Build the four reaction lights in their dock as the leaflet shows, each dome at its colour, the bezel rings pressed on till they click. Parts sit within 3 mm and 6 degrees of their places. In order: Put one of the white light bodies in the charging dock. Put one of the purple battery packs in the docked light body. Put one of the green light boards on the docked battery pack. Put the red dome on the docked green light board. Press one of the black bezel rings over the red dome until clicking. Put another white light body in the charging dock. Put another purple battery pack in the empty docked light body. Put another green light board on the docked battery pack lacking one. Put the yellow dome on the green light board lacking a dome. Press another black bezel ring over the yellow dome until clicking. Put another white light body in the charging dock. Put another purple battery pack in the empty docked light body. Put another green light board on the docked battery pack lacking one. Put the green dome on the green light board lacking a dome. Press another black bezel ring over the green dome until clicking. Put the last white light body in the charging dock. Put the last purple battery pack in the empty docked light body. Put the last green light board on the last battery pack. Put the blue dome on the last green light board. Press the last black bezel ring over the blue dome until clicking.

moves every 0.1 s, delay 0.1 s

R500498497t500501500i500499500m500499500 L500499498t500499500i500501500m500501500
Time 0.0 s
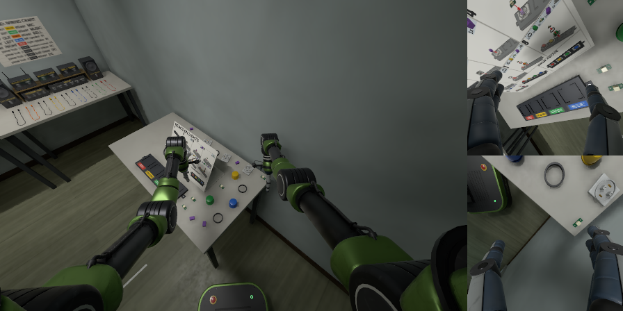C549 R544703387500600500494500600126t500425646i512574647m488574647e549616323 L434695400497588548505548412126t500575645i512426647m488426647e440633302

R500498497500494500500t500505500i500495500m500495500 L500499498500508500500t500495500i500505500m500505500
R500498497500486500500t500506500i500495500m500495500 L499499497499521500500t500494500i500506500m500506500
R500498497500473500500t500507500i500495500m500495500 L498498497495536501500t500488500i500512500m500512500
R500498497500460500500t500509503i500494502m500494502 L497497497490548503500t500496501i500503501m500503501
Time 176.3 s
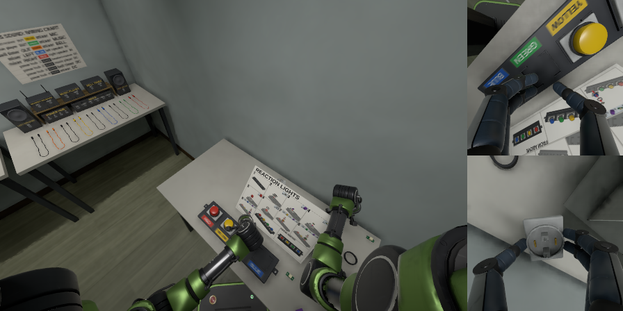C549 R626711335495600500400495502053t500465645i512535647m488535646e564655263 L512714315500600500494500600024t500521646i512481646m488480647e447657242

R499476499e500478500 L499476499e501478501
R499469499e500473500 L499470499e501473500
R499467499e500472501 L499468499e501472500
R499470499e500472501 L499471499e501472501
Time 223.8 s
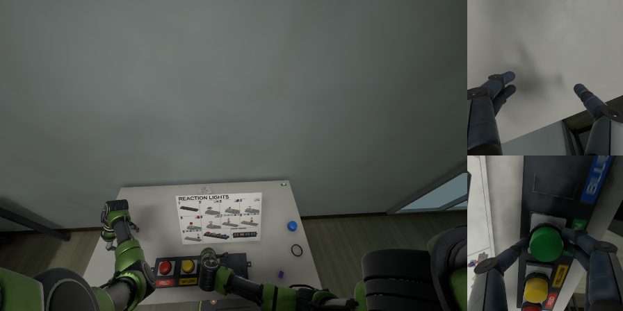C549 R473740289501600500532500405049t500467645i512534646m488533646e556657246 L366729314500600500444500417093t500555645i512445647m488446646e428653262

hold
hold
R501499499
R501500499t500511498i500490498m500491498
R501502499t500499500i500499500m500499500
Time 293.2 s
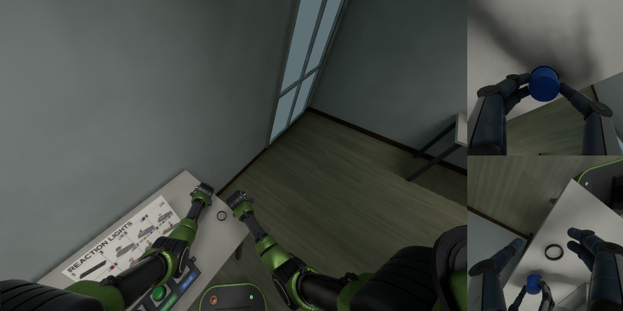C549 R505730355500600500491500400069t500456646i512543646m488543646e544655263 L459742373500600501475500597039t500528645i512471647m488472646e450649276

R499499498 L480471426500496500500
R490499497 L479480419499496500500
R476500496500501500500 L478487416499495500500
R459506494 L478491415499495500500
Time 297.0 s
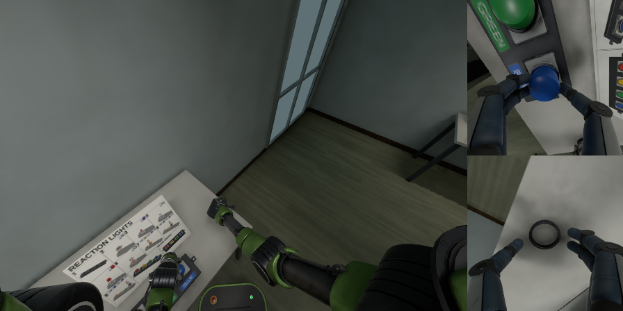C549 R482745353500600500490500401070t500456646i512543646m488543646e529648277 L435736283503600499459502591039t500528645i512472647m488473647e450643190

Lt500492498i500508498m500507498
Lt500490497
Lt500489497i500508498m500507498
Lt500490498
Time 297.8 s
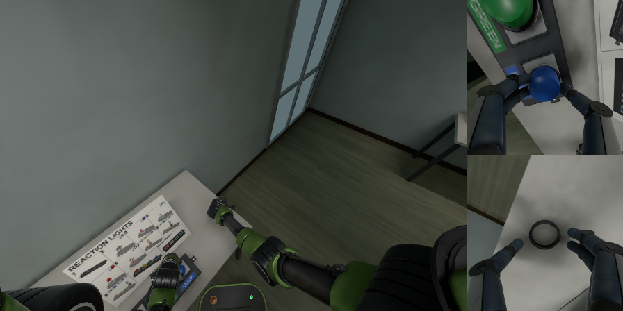C549 R482745353500600500490500401070t500456646i512543646m488543646e529648277 L435739283502600499459502591039t500529645i512472646m488473646e449643191

L501500500
hold
hold
hold
R501509499 L500500500t500492499i500507499m500506499
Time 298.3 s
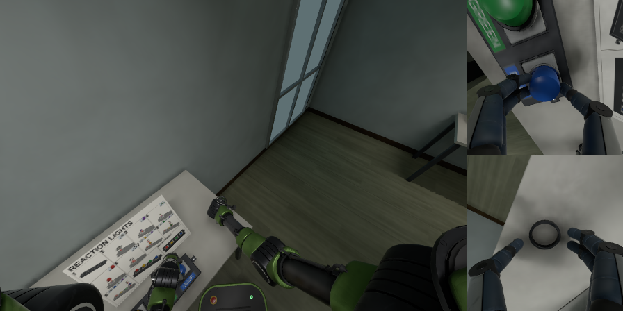C549 R482745353500600500490500401070t500456646i512543646m488543646e529648277 L436739283502600499459502591039t500529645i512472646m488473646e449644191

R500517500t500504500i500495500m500496500 L500501500t500497500i500502500m500502500
R500517499t500512500i500488500m500488500 Lt500501500i500499500m500499500
Rt500512500i500488500m500488500 Lt500502500i500498500m500498500
Rt500503499i500498500m500498500 Lt500504500i500497500m500497500
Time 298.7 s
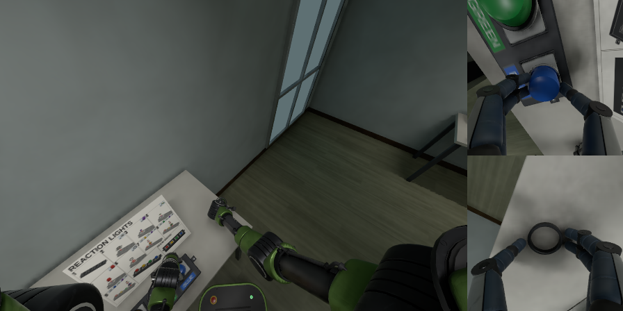C549 R482750354500600500490500401056t500463646i512536646m488536647e526647280 L435739284502600499460502591042t500529645i512470647m488471646e449644191

R501501499t500509498i500493499m500494499 Lt500505500i500496500m500496500
Rt500517496i500486498m500488498 Lt500507500i500494500m500493500
Rt500522494i500482497m500484497 L501497499
Rm500483497 L502485499
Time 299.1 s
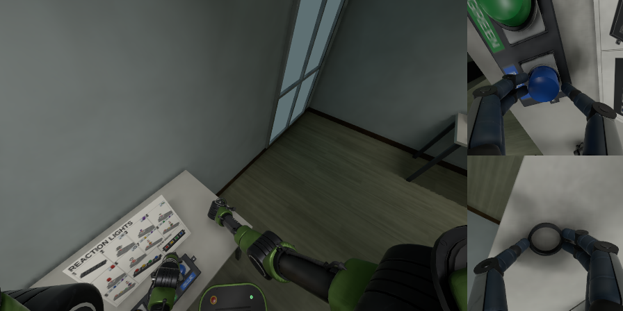C549 R482750354500600500490500401050t500467645i512534646m488533646e526646281 L435739284502600499459502591053t500536645i512465647m488466646e449644192

Rt500521494i500480496m500482496 L502470503
Rt500520495 L503457517500498500500t500501500
L505451535500495500500
L506458556500492500500
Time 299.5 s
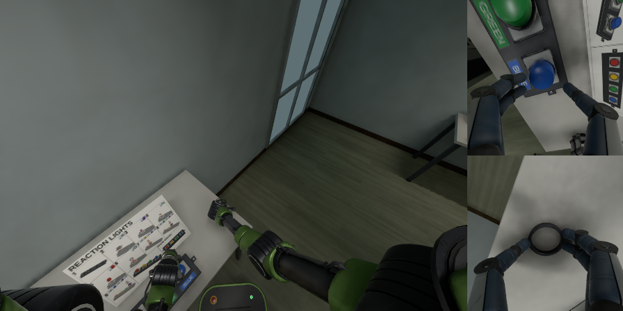C549 R482750354500600500490500401049t500468644i512534646m488533646e526646281 L436730287502600499458502591057t500538645i512463647m488463646e448643190

L508471572500490500500
L509483583500489501500
L510491587500488501500
L509496587500488501500
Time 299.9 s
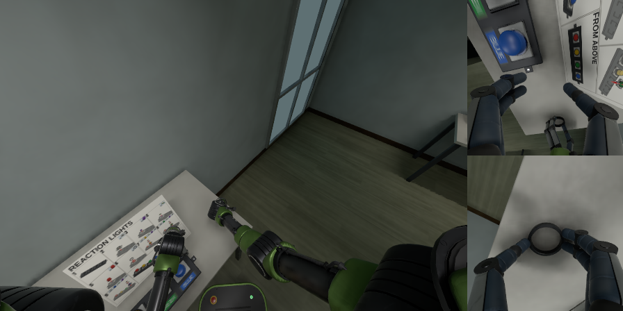C549 R482750354500600500490500401049t500468645i512534646m488533646e526646281 L438721309502600500449501586058t500538645i512463647m488463646e443651206

L508497586500488501500
L507498585500489501500
L508498586501489501500
L508498587501488501500
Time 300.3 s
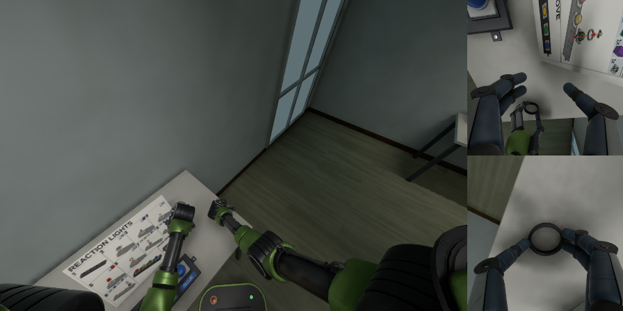C549 R482750353500600500490500401049t500468645i512534646m488533646e526646281 L440721337501600499438501578058t500538645i512463647m488463646e444657234

L508497588501488501500
L508497589501488501500
L507497588501489501500
L507498583501489501500
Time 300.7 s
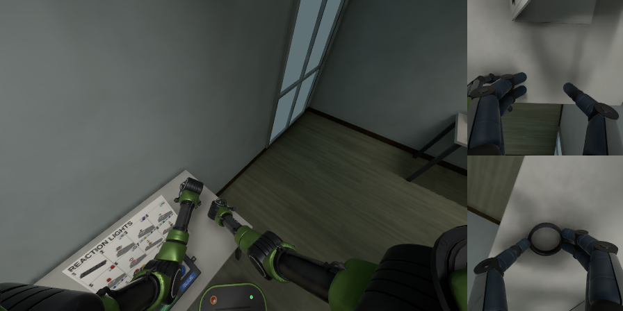C549 R482750353500600500490500401049t500468645i512534646m488533646e526646280 L442721362501600500429501571058t500538645i512463647m488463646e446654264

R501498499 L506498574500490500500
R501484498 L505498559500492500500
R500467494501499500500 L504498543501494500500
R496449478501496500500 L503498524
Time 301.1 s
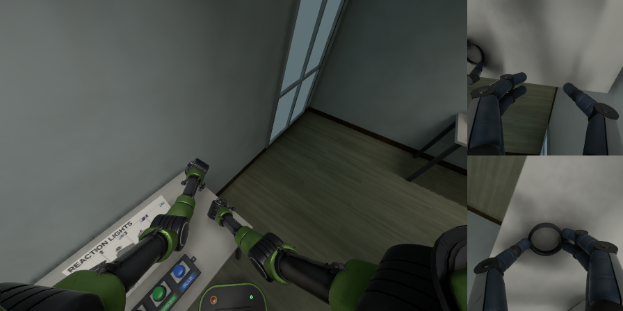C549 R482748352500600500490500401049t500467645i512534646m488533646e527647278 L444721389500600499421501562058t500538645i512463647m488463646e450640293

R492441459500492500500
R485450438500487500500
R478464423499483500500
R470481415499480500500
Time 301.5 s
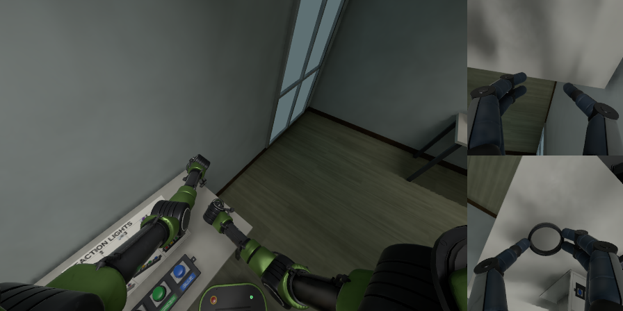C549 R478731340500600501499501400049t500467645i512534646m488533646e536654265 L444721393500600500420500560058t500538645i512463647m488463646e450633302

R464491414499479500500
R458497415499478500500
R452499418499478500500
R445499421499477500500
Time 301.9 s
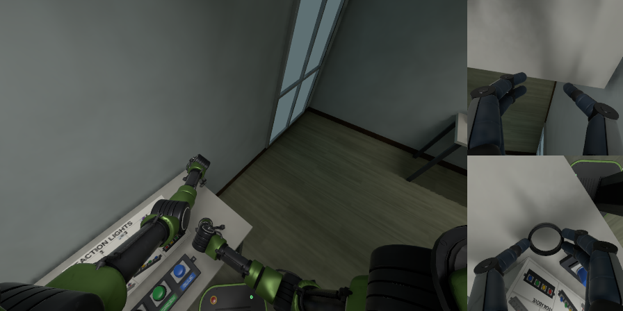C549 R466728314500600501522501402049t500467645i512534646m488533646e543656253 L444721394500600500420500560058t500538645i512463647m488463646e450632303

R440499426499477500500
R438500434499478500500
R438501445499480501500
R449506458499484500500
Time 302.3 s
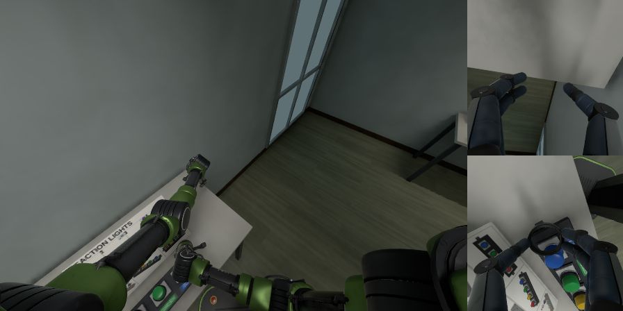C549 R448728291500600501545500411049t500467645i512534646m488533646e538656251 L444721394500600500420500560058t500538645i512463647m488463646e451632303

R463510471499489501500
R479509483
R491505492500497501500
R497501496
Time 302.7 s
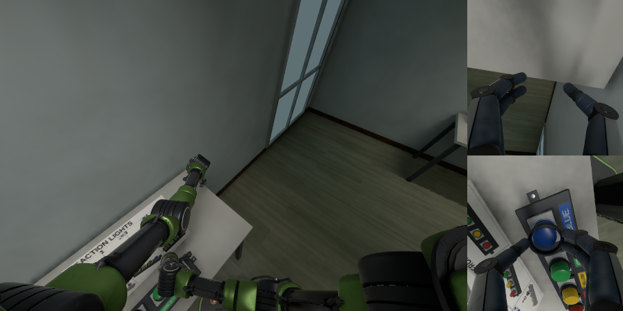C549 R436731282500600500555500417049t500467645i512534646m488533646e529653251 L445721394500600500420500560058t500538645i512463647m488463646e451632303

hold
hold
hold
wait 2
L501498498
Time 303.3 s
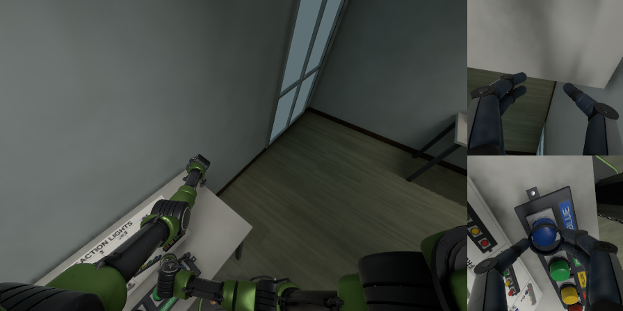C549 R436731282500600500556500417049t500467645i512534646m488533646e528653251 L444721394500600500420500560058t500538645i512463647m488463646e451632303

hold
hold
hold
hold
R500505501499500499500
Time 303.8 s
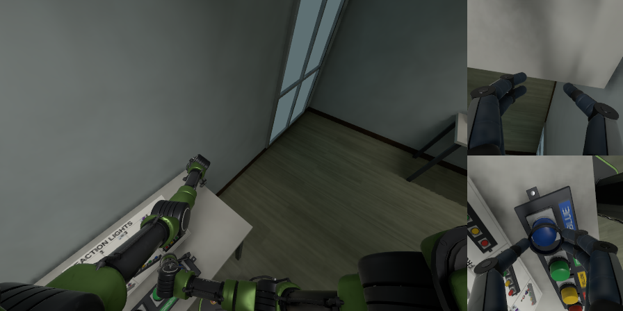C549 R436731282500600500556500417049t500467645i512534646m488533646e528653251 L444721394500600500420500560058t500538645i512463647m488463646e451633303

R500512502498500497500
R500520502
R500525501
R501525500
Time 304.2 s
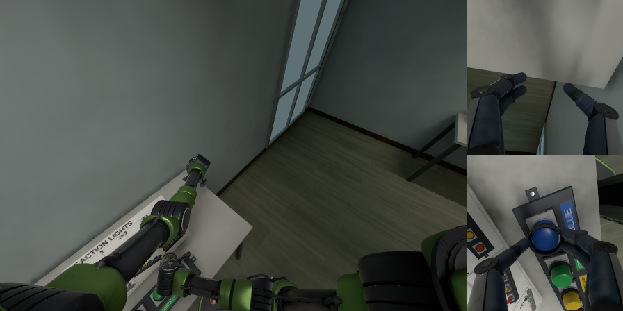C549 R435735282502600499556498417049t500467645i512534646m488533646e525652252 L444721394500600500420500560058t500538645i512463647m488463646e451633303

R501522500
R501514499
hold
hold
